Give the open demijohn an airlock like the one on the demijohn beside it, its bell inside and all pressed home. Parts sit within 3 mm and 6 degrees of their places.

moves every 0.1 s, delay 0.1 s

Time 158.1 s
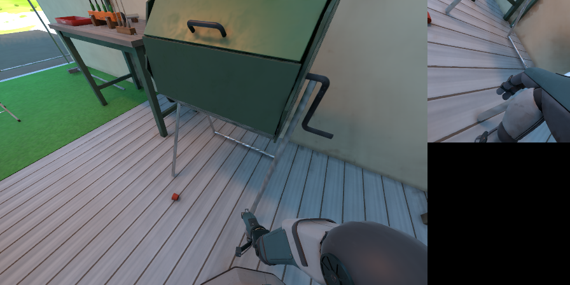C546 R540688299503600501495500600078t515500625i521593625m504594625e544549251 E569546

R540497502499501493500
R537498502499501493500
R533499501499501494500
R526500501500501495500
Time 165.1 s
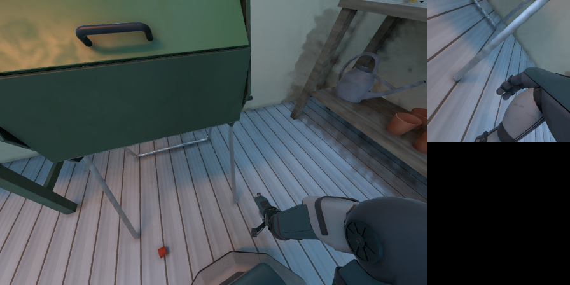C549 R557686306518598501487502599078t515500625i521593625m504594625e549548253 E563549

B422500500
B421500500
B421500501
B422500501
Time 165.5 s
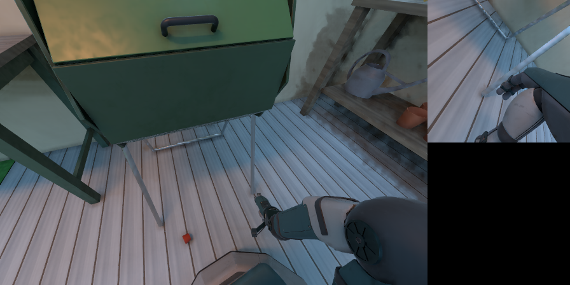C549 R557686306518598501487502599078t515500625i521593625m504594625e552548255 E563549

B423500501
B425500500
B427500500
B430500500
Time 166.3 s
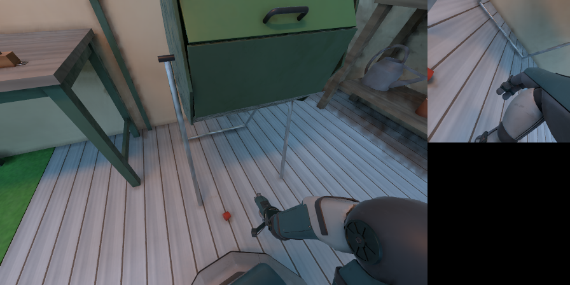C549 R557686306518598501487502599078t515500625i521593625m504594625e549548254 E563549

B445500501
B448500500
B452500500
B457500500
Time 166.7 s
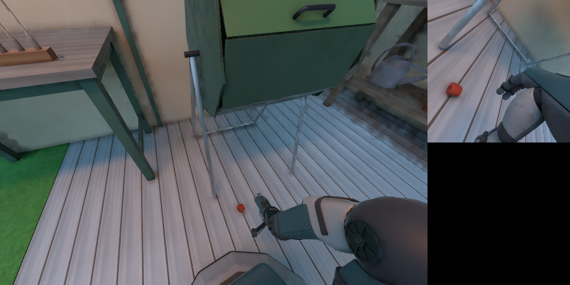C549 R557686306518598501487502599078t515500625i521593625m504594625e552548255 E563549

B462500500
B466500500
B471500500
B476500500
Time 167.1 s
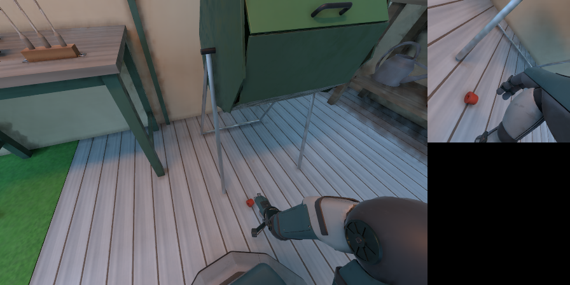C549 R557686306518598501487502599078t515500625i521593625m504594625e551548254 E563549

B481500500
B486500500
B492500500
hold
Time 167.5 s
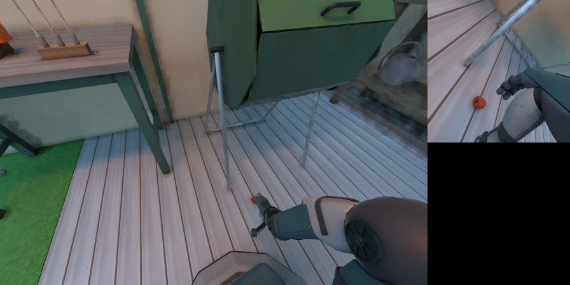C549 R557686306518598501487502599078t515500625i521593625m504594625e552548255 E563549

hold
Ri500498500m500499500
R501500503501498498500t500504500i500495500m500495500
R502501507502496496500
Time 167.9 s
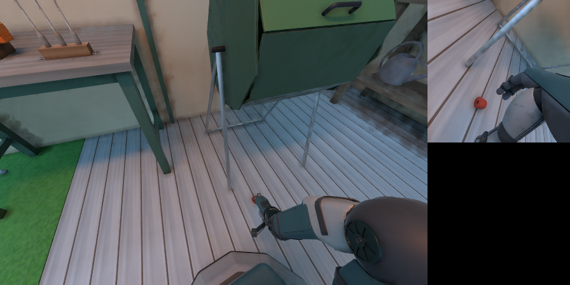C549 R557686306518598501487502599078t515500625i521593625m504594625e552548255 E563549

R503502511504493494500t500501500i500499500m501500500
R503503514505492493500t500504500i500496500m500499500
R504505516505491492500t500502500i500499500
R504508516505491491500t500504500i500497500m500498500
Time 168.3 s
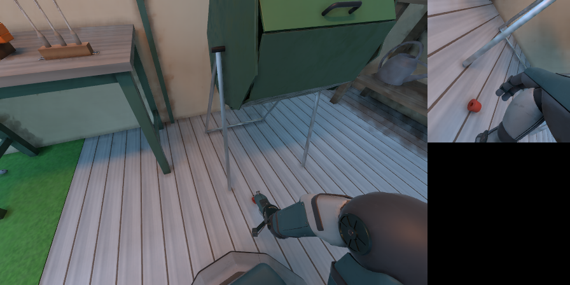C549 R558686311525597507479498598071t515504625i521589625m504591625e552550258 E563549

R504510516505491491500t500499500i500502500m500499500
R504511516506491491500t500499500
R503513516505491491500
R503516515505492491500
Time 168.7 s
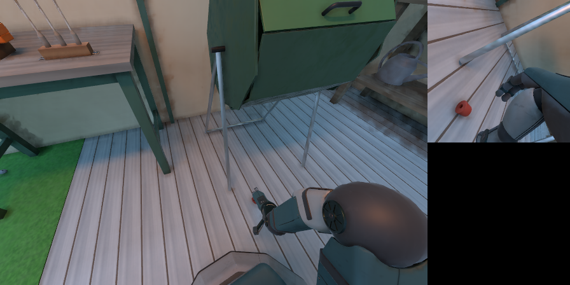C549 R560690318535592518466495594068t515505625i521588625m504589625e553555264 E563549

R503518515505492491500
R503520514505492491500
R503521515504493491500
R503522514504493492500
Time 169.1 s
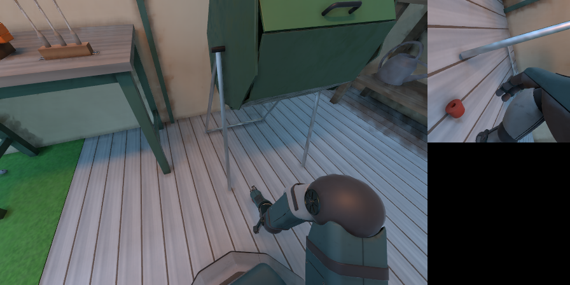C549 R562696324543586527455494589069t515505625i521589625m504589625e554565272 E563549

R503523514504493492500
R502526514503493492500
R502530513503494492500
R502532511503495493500
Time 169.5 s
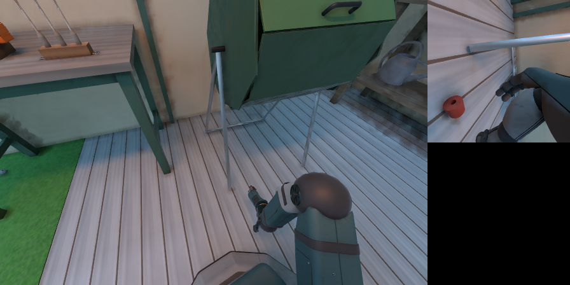C549 R564707331551578537445497584069t515505625i521589625m504589625e554577280 E563549

R501531508502496494500
R501528507501497496500
R501522505501498497500
R501515503501499498500
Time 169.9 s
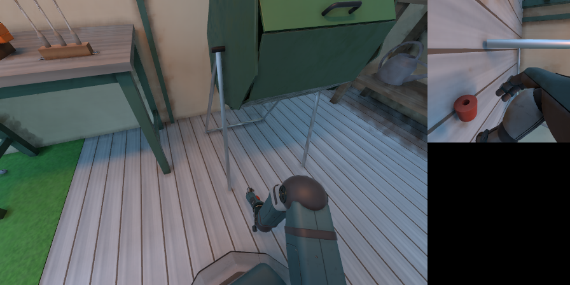C549 R565719335555572542440500580069t515505625i521589625m504589625e555591286 E563549

R500508502
hold
hold
hold
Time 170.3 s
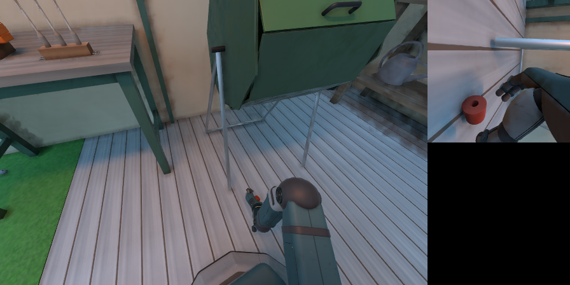C549 R565724336556571543439500579069t515505625i521589625m504589625e555595287 E563549

hold
R499503500t500503500i500497500m500497500
R499507500m500499500
R500512501i500497500m500497500
R500515501500500499500t500504500i500497500
R500516500t500499500i500499500m500499500
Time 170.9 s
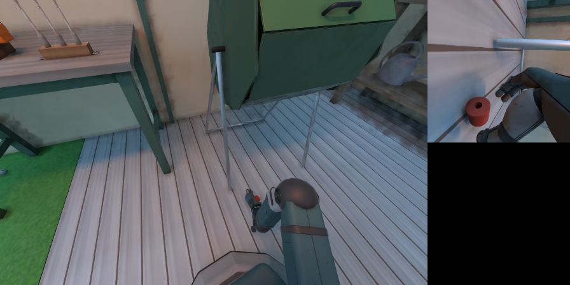C549 R565726336556571543439500579064t515507625i521586625m504587625e555598288 E563549

R499514500t500500499
R499510500500500500500t500499500
R499507500
hold
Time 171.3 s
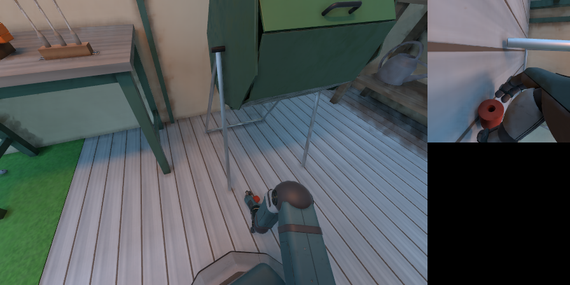C549 R565732336556571543439500579062t515508624i521585625m504586625e555604289 E563549

R500501500
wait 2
Rt500504500i500494500m500495500
hold
Rt500504500m500495500
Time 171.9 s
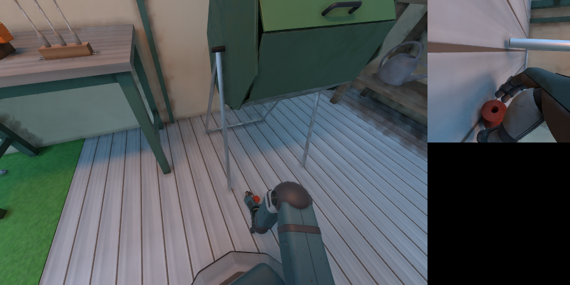C549 R565733336556571543439500579061t515508625i521584625m504585625e555605289 E563549

Rt500504500i500495500m500495500
Rt500504500i500495500m500495500
Rt500504500i500495500m500495500
Rt500504500i500495500m500495500
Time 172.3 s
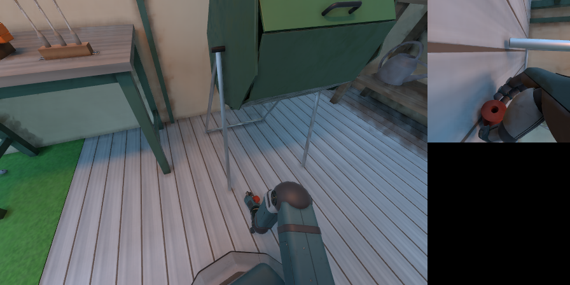C549 R565733336556571543439500579048t515514625i521576625m504578625e555605289 E563549

Rt500504500i500496500m500495500
Rt500504500i500496500m500495500
Rt500505500i500495500m500495500
Rt500500499i500501500m500495500
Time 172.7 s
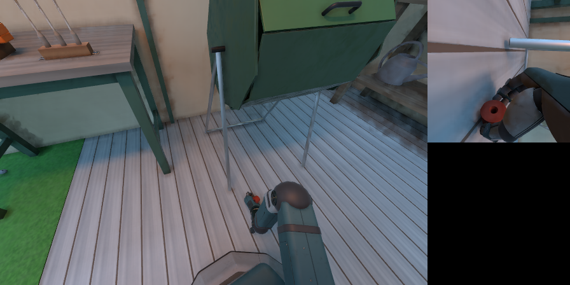C549 R565733336556571543439500579040t515517625i521572625m504572625e555605289 E563549

Rt500499500i500501500m500495500
Rt500504499i500497499m500500499
Rt500510499i500494499m500500499
Rt501514498i500492499m500499499
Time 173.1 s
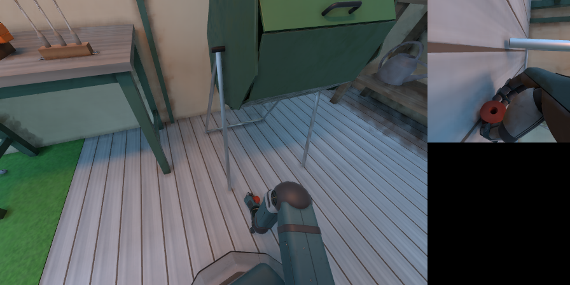C549 R565733336556571543439500579038t515517624i521571625m504568626e555605289 E563549

Rm500497499
Rm500496499
hold
hold
Rt500511498
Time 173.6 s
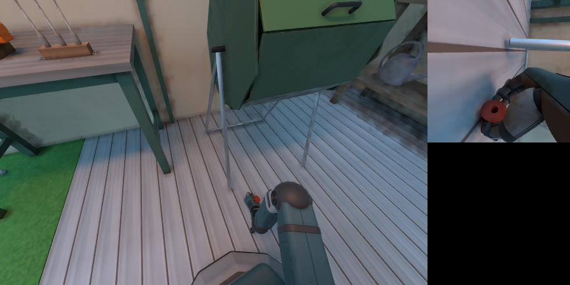C549 R565733336556571543439500579035t515520624i521570626m504569625e555605289 E563549

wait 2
R500497500
R500495500
R500493501
R500492500
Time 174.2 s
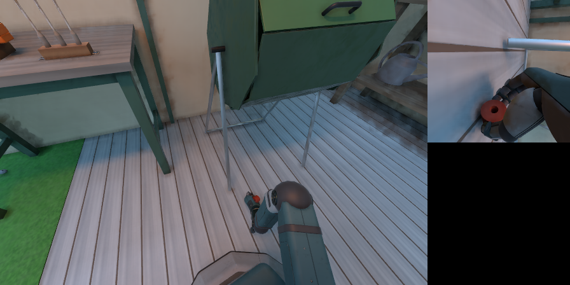C549 R565732336556571543439500579035t515520624i521571626m504569625e555604289 E563549

R500490500
R500490499
hold
hold
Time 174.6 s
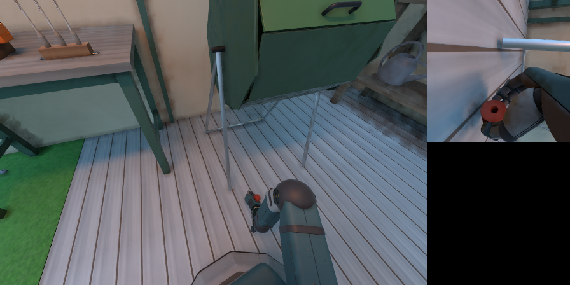C549 R565728336556571543439500579035t515520624i521571626m504569625e555600288 E563549

hold
hold
hold
R500499500
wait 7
R499491499500501501500
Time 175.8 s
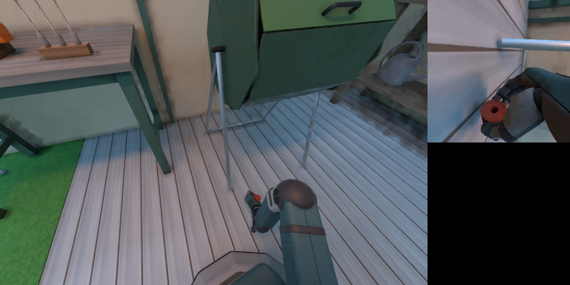C549 R565728336556571543439500579035t515520624i521571626m504569625e555599288 E563549

R498481498500502503500
R498469496499503505500
R498464494498504506500
R501464494497506508500
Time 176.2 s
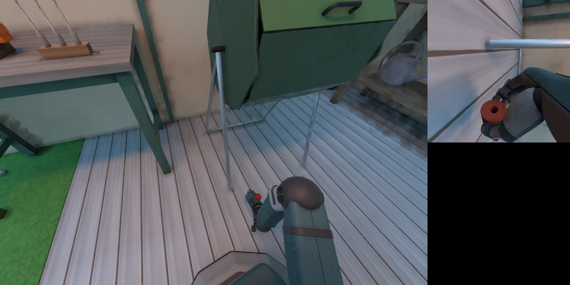C549 R564719335554574541441498581035t515520624i521571626m504569625e554592286 E563549

R504471493497509510500
R510480491496511511500
R513488489495513511500
R517492487495514511500
